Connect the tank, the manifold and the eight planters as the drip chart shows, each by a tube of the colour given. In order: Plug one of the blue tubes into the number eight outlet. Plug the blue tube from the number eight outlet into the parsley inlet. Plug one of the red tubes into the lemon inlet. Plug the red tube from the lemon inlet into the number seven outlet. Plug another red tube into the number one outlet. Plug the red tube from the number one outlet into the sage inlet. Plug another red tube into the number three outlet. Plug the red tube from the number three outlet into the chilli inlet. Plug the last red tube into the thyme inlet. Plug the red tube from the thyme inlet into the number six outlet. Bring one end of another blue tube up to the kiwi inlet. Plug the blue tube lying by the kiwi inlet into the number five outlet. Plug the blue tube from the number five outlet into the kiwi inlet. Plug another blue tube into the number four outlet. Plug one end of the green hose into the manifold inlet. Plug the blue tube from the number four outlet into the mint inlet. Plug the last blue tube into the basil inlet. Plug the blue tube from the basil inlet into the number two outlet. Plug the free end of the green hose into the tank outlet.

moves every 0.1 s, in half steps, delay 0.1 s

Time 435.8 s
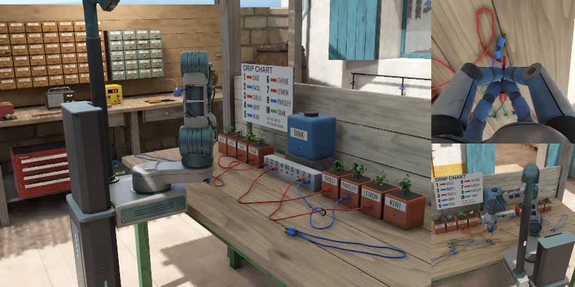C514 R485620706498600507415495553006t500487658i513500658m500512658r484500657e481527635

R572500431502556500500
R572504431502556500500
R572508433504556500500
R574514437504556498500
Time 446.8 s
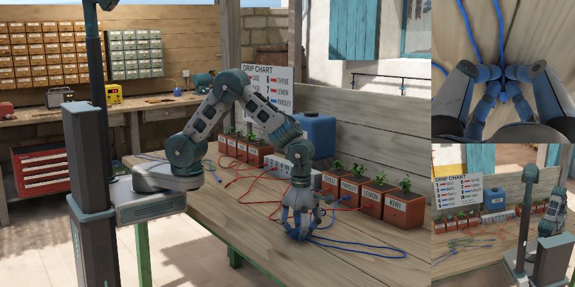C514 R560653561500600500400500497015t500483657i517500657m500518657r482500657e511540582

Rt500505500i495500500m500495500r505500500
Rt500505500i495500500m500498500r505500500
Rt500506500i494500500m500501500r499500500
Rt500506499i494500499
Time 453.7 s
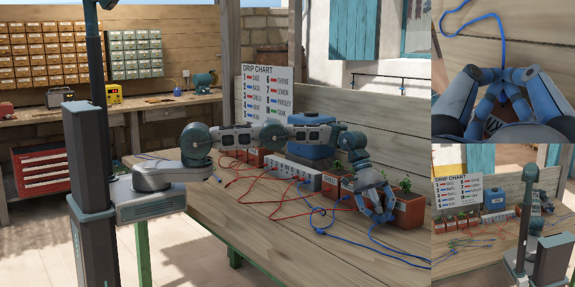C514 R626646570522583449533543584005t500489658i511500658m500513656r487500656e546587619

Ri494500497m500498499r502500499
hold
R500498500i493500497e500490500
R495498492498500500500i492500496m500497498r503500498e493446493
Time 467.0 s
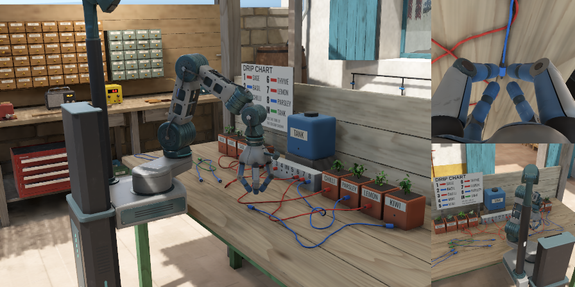C514 R530633618501600500400501504023t500479658i521500658m500521658r479500658e476529648

R486464517
R493484509
hold
R500500500
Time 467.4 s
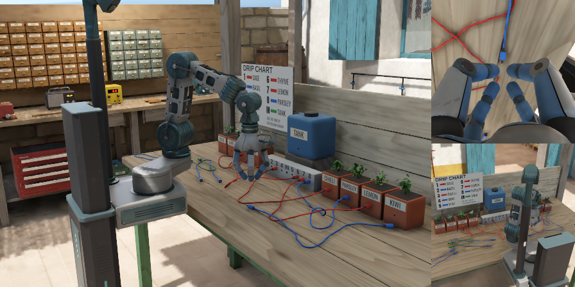C514 R527625622500600500400500504023t500479658i521500658m500521658r479500658e469528652

R500500500
R500504498
R507524489500504500500
R516546478500508500500
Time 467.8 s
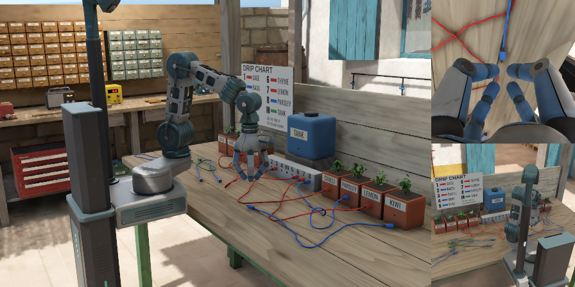C514 R527625622500600500400500505023t500479658i521500658m500521658r479500658e470528652

R522570474500512500500
R520584474500514500500e559526464
R514582481500510500500
R509570487
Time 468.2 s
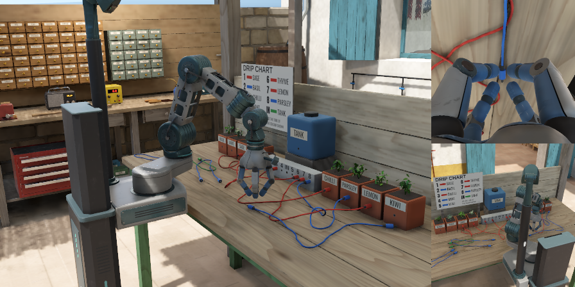C514 R531641617499600500401499513023t500479658i521500658m500521658r479500658e480531646

R507554491
R504540496
R500532500
R498528502
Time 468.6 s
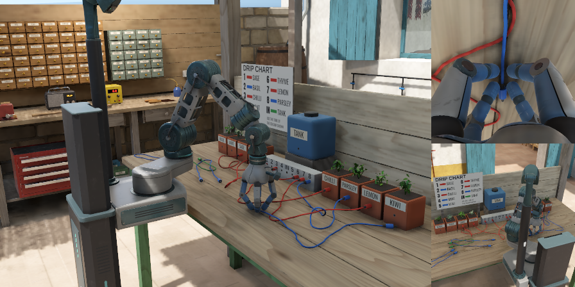C514 R532652615499600500401499514023t500479658i521500658m500521658r479500658e488535641

R498518502
Rt500505500i495500500m500495500r505500500
hold
hold
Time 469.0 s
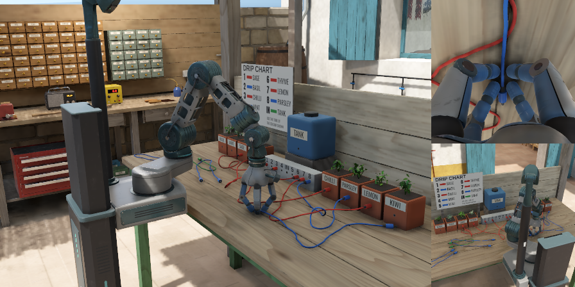C514 R532653615500600500401500514019t500481657i519500657m500520657r481500657e489536640

Rt500505500i495500500m500495500r505500500
Rt500505500i495500500m500495500r505500500
Rm500495500
Rt500505500i495500500m500495500r505500500
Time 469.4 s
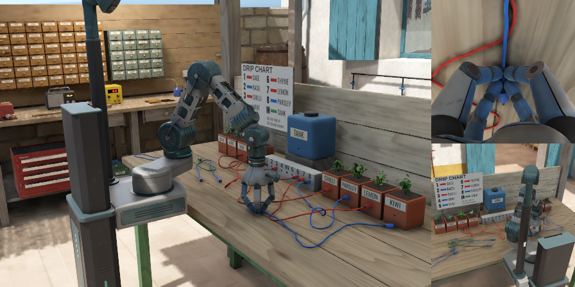C514 R532653615500600500401500514011t500486658i515500658m500515658r485500658e489536640

Rt500506499i494500499m500494499r506500499
Rt500502499i493500499m500493499r507500499
R498516502i497500499m500492499r508500499
Rt500503498i496500498m500496498r504500498
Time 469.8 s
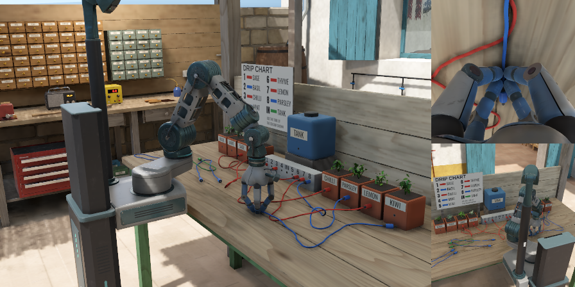C514 R532653615500600500401500514009t500486659i514500659m500514659r486500659e489536640

Rt500507497i492500496m500492496r508500496
R498516502
R498506502
R498494502
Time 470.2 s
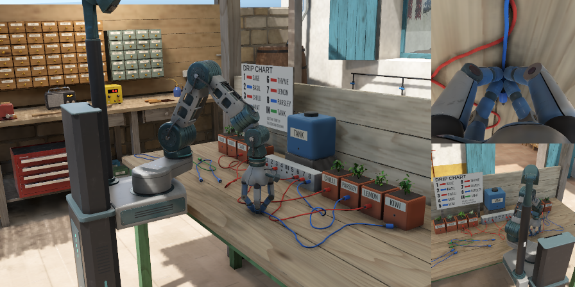C514 R532653615500600500401500514008t500487658i514500659m500514659r487500659e489536640

R498480502
R500466502
R500460500
R500460500
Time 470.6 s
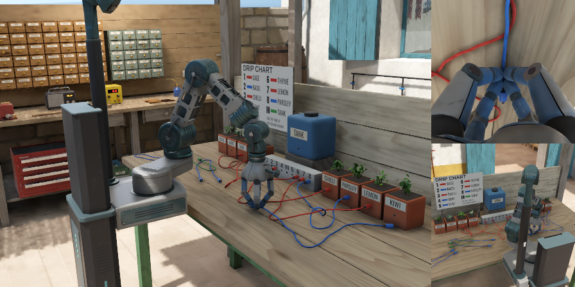C514 R532648616500600500401500514007t500487658i514500659m500514659r487500659e487534642

R500474500
hold
hold
hold
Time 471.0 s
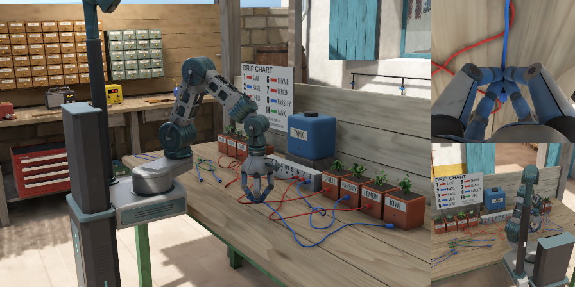C514 R532643616500600500401500514007t500487658i514500659m500514659r487500659e484533643

hold
R487486509500492500500i491500496m500492496r508500496
R472470521500478500500t500507497m500491495r509500495
R463464532500454498500i490500495
R463464538502434498500
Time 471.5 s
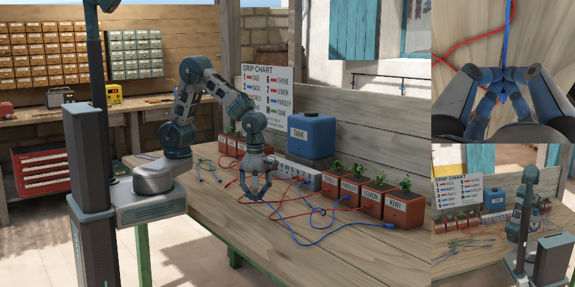C514 R529640618500600500400500507007t500487658i514500659m500514659r487500659e480531646

R468468541502422500500
R472472543500416500500
R476474544500412498500
R480476544500410498500
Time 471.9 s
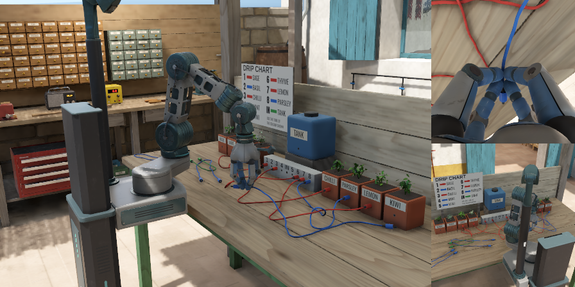C514 R522633626501600500411501454007t500488658i514500659m500514658r487500658e468528653

R486480544500412498500
R488486545500412498500
R492490545500412498500
R496492545500410498500
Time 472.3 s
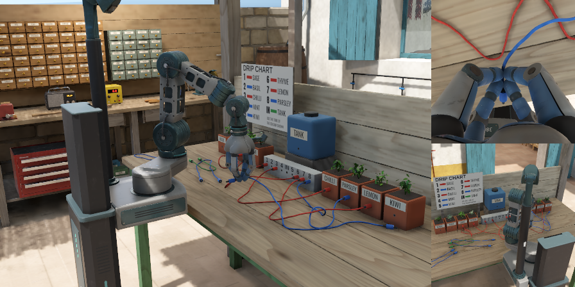C514 R519629636503600501459502409007t500488658i514500659m500514658r487500658e459527658

R500496544498412498500
R502498544498412498500
R506500544498412498500
R510502541500412496500
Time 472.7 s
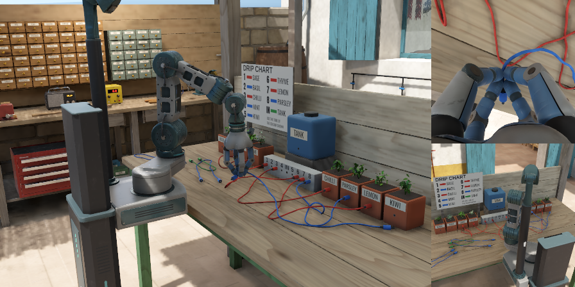C514 R518628645503600502523501403007t500488658i513500659m500513658r487500658e456527660

R512504541500412496500
R512504541498412496500
R514506541498412496500
R518508540498412496500e515506509
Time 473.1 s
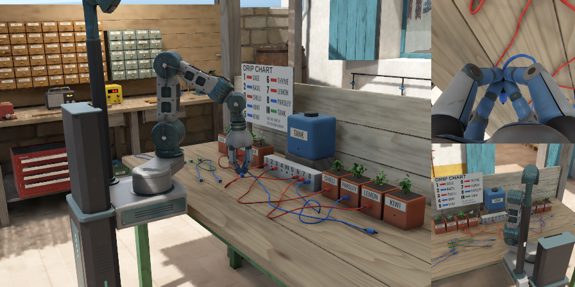C514 R521629654504600503578498437007t500488658i513500658m500513658r487500658e456527660

R522510536496412496500
R521512534496412496500
R529516533498412496500i491500496
R533518533497412494500
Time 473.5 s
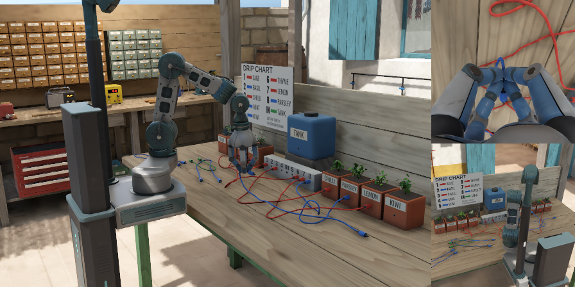C514 R525631662505600503600495498006t500488658i513500658m500513658r487500658e460528662

R533518533495410494500
R541518528495412494500
R549522525496414496500
R553524525496416496500
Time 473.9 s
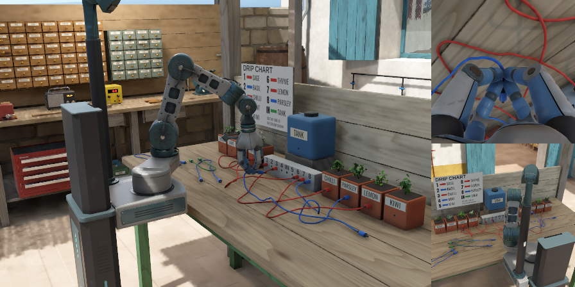C514 R531634669506600503584493553006t500488658i513500658m500513658r488500658e469530663

R559526525496420496500
R566526522498430496500
R574528519498458496500
R576528517
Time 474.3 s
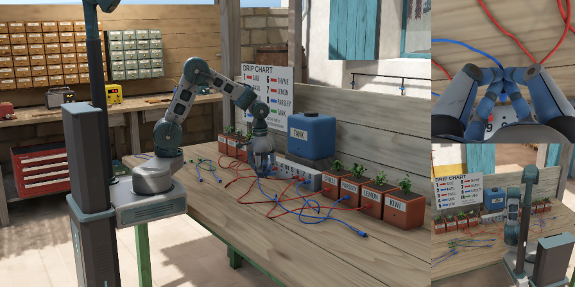C514 R545640675505600504534495594006t500488658i513500658m500513658r488500658e483534665

R562520516
R544510514
R523502508
hold
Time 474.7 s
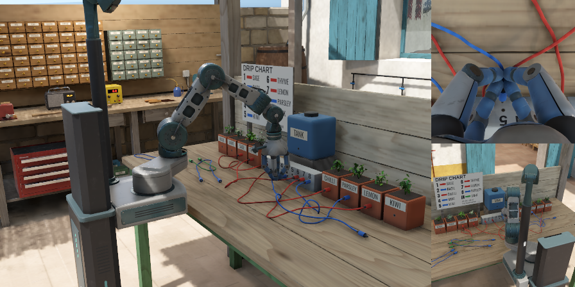C514 R558645678506600503527495596006t500488658i513500658m500513658r488500658e495540666

hold
hold
hold
R506502503502494498500
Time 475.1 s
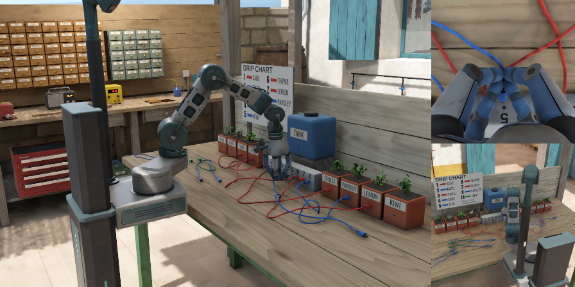C514 R559645678506600503528495596006t500488658i513500658m500513658r488500658e495540666

R513502507502490496500
R515500509
R513500509
R511500505500498500500
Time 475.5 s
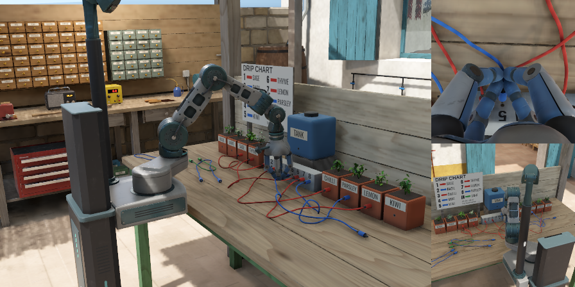C514 R561645680508600504523494597006t500488658i513500658m500513658r488500658e496541666

R510500503
R508500503500500500500
hold
hold
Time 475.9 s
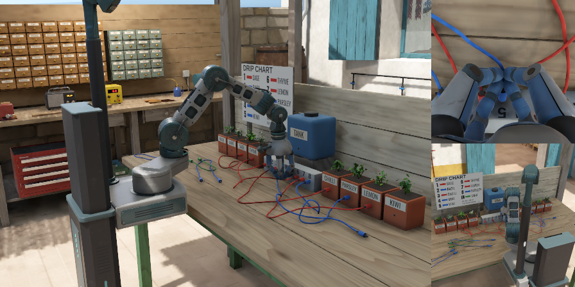C514 R563645681507600504523494597006t500488658i513500658m500513658r488500658e498542667

hold
R504498498t500509496i487500494m500487494r512500494
R506498497t500511494i484500491m500484491r516500491
R510498501
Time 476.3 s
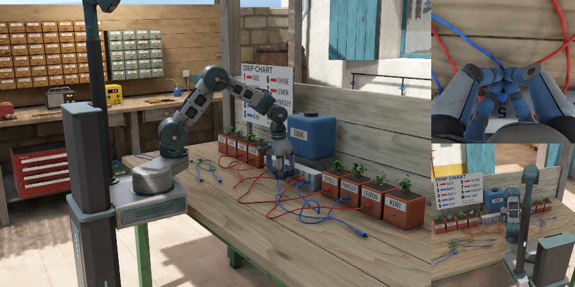C514 R563645681507600504523494597006t500488658i513500658m500513658r488500658e498542666

R515498505
R517500506
R517500508
R519500510
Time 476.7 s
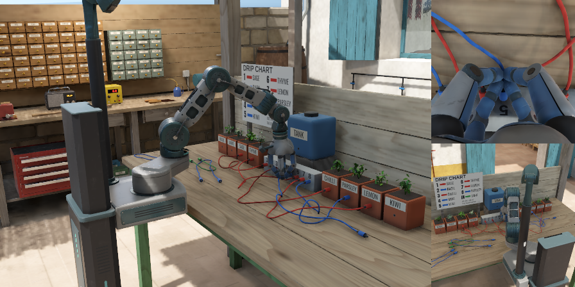C514 R565645681507600504523494597006t500488658i513500658m500513658r488500658e500543667

R521498510
hold
R515498505
hold
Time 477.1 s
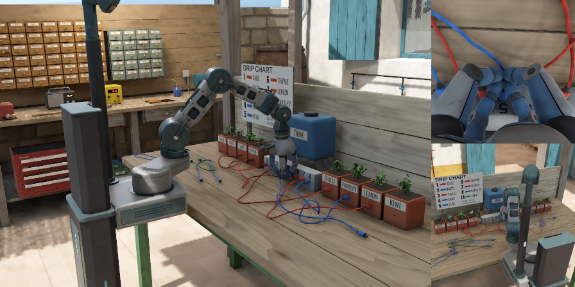C514 R566645682506600504523495597006t500488658i513500658m500513658r488500658e501544667

hold
R504498500t500517490i475500484m500475485r525500485
R495498494t500521487i469500479m500470480r530500480
Rt500514491i478500486m500478486r522500486
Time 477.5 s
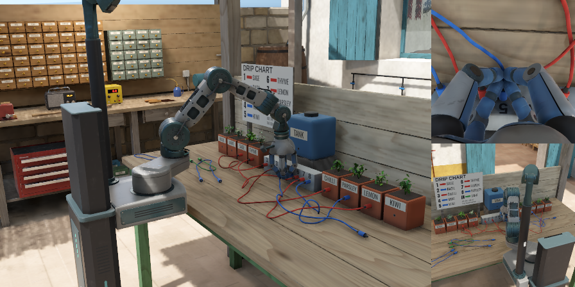C514 R566645682507600504523494597005t500489658i512500658m500513658r488500658e501544667

Rt500501497i495500495m500495495r505500495
R502500498t500491500i507500499m500507499r492500499
Rt500490501i509500500m500509500r490500500
Rt500489502i510500501m500509501r489500501
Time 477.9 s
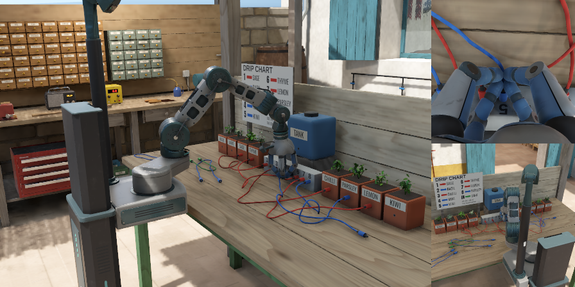C514 R565645682507600504523494597010t500485656i515500657m500515656r486500656e500543667

Rt500493501i506500501m500506501r493500501
Rt500496500i502500500m500501500r499500500
R498496498i499500500
R493482489
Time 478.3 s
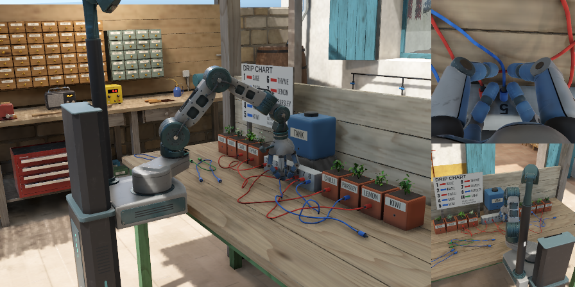C514 R565645681508600504523494597026t500476658i522500657m500522657r478500657e500543667

R489466471e475486488
R490456441t500501500
R494458414500502502500t500503500
R506464397500512502500
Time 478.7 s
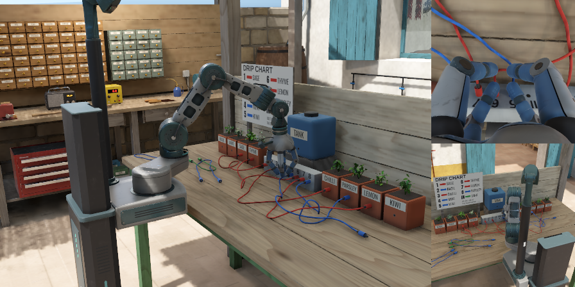C514 R564637673508600505523494597026t500476658i521500657m500521657r479500657e495540664

R514472394500524504500
R520478398500534504500
R526484399502542504500
R531486401502548504500
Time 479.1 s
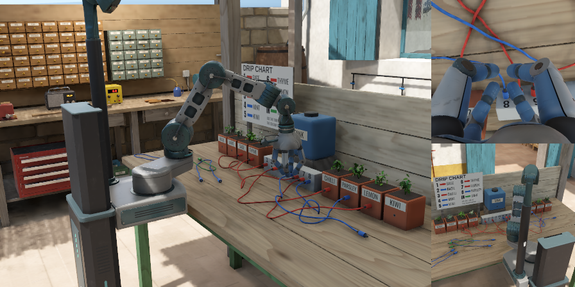C514 R567632650507600504542494591023t500479658i521500657m500521657r479500657e496537654

R533488404500550504500
R533492406500552504500
R533494406500552504500
R533494406502554504500
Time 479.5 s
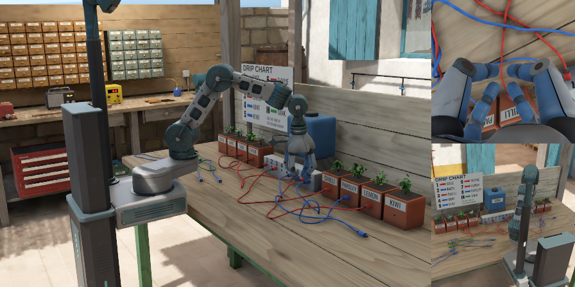C514 R574629630505600503573495569023t500479658i521500657m500521657r479500657e504539644

R533492408502556504500
R534494410500556504500e540528452
R534496412500554504500e539530450
R536496412500554502500e541532446
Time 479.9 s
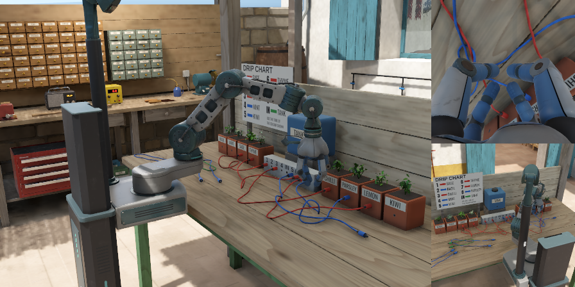C514 R581628610502600502594497534023t500479658i521500657m500521657r479500657e512544633

R539494408498552502500
R539494406498550502500
R541496404498548502500
R541494402500544502500
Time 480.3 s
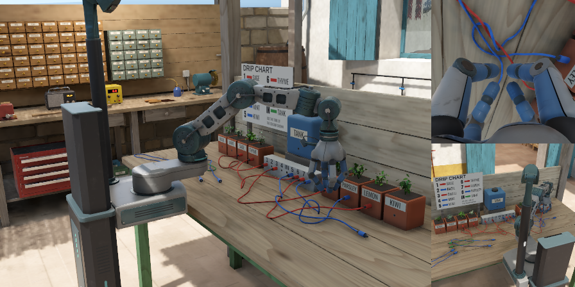C514 R590627590501600501600499496023t500479658i521500657m500521657r479500657e522551621

R539494404500540500500
R534494414498530500500
R531496427498520500500
R527498443e522532436
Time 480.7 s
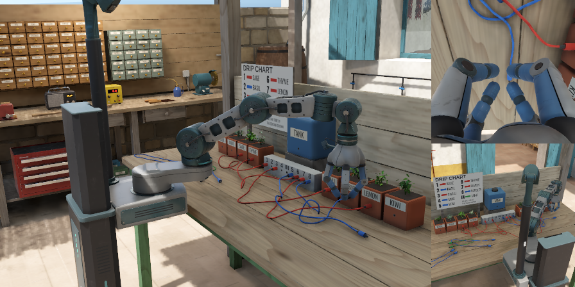C514 R597625571499600500595501470023t500479658i521500657m500521657r479500657e532561604

R520498456500502498500e513524445
R510498475e505514467
hold
hold
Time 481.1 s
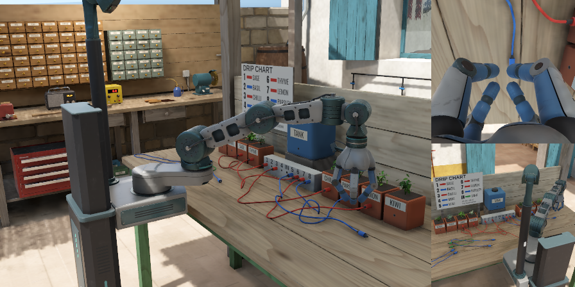C514 R601625563500600500594501467023t500479658i521500657m500521657r479500657e536567593

hold
R505524508e500492500
R510550517
R512572525
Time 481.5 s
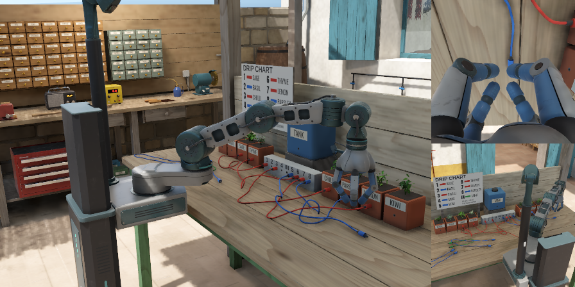C514 R601629564500600500595500467023t500479658i521500657m500521657r479500657e536566593

R510582525500502500500
R508578517
R505568510
R503552506
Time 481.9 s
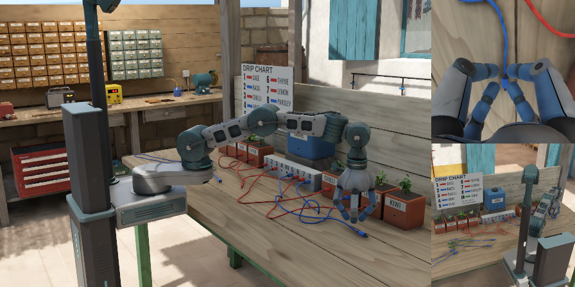C514 R603645569499600500594501466023t500479658i521500657m500521657r479500657e537570596

R500538504
R500532502
R500528500
R500516500
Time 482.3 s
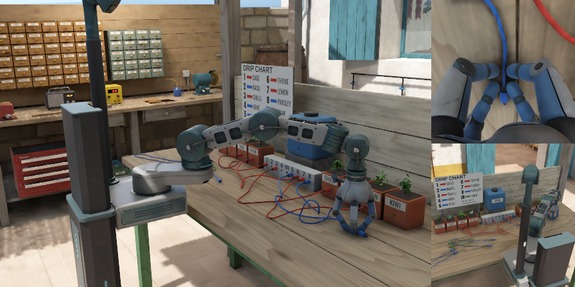C514 R604653569500600500594500466023t500479657i521500657m500521657r479500657e539573596

Rt500505500i496500500m500496500r504500500
hold
Ri496500500m500496500r504500500
Rt500505500i496500500m500496500r504500500
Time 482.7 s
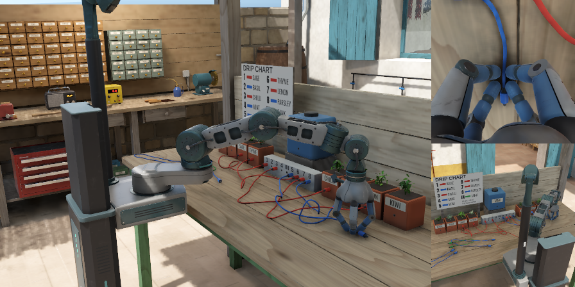C514 R603653569500600500594500466016t500483657i518500657m500518657r482500657e539573596

Rt500504500i496500500m500496500r504500500
Rt500504500i496500500m500496500r504500500
Rt500505500i495500500m500496500r504500500
Rm500495500r505500500
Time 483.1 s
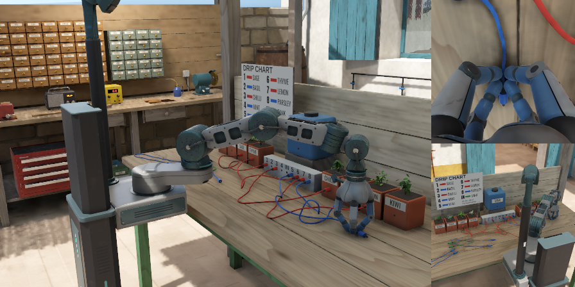C514 R603653569500600500594500466011t500485658i515500658m500515658r485500658e539573596

Rt500506500i494500500m500494500r506500500
R504516498t500502499i493500499m500493499r507500499
Ri497500499m500492499r508500499
Rt500505498i495500498m500495498r505500498
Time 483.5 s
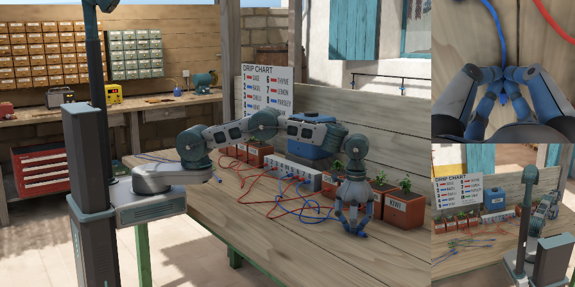C514 R604653569500600500594500467009t500485659i514500659m500514659r487500659e539573596

R500516500t500509497i491500496m500492496r508500496
R500508500
R502496500
R502482500r509500496
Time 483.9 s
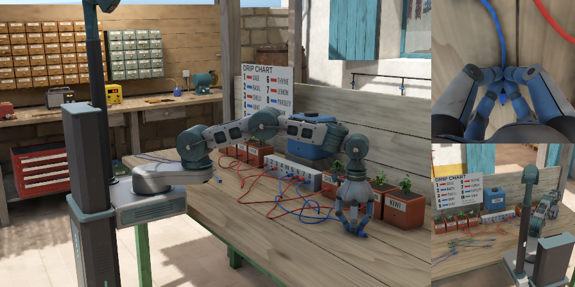C514 R604653569500600500594500466007t500487659i514500659m500513659r487500659e538573596

R500468500m500491496
R500458500
R500460500
R500474498
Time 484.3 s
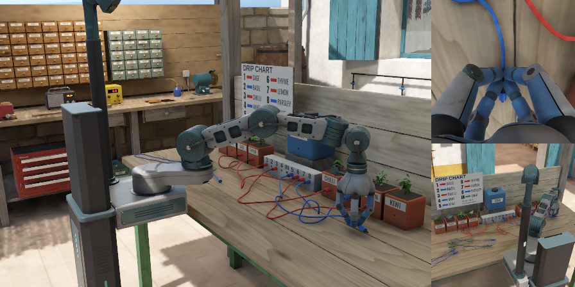C514 R604646569500600500594500467007t500487659i514500659m500513659r487500659e538571596

hold
hold
hold
hold
R502482500493484495500
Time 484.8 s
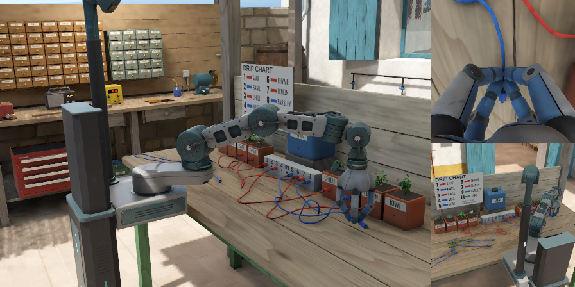C514 R604644569500600500594500466007t500487659i514500659m500513659r487500659e538570596

R504464500487466489500t500508496i490500495m500490495r510500495
R504454502479450488500i489500495m500489495
R504458498473438487500
R507466491469432489500
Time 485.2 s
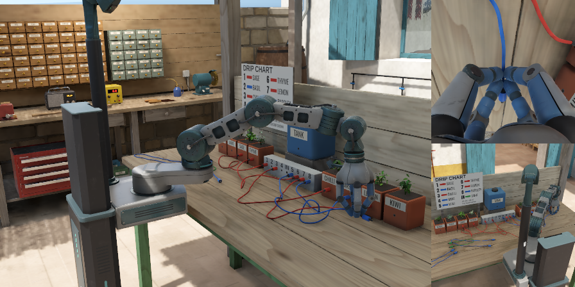C514 R605638569507599492599492488007t500487659i513500659m500513659r487500659e535562601

R509474487465430493500
R512492483463430495500
R514510481462430500500
R517524484460432504500
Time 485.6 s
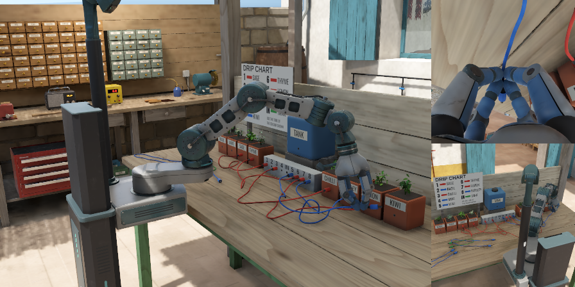C514 R607633566522595476591489541007t500487659i513500659m500513660r487500659e529552608

R517530492461432508500
R518534502463434512500r510500495
R518536504465440513500
R527536509469446513500
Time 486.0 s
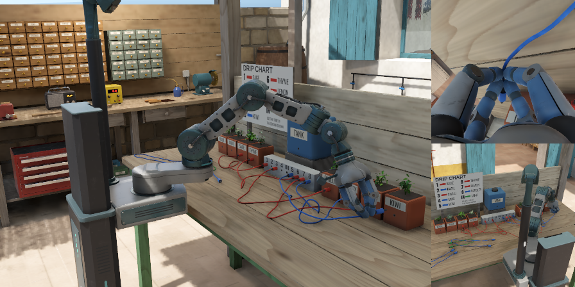C514 R611638563532588465559510580007t500487659i513500659m500513660r488500659e529552610

R534532515475456512500
R534522519487474509500
R534512519
R521504512
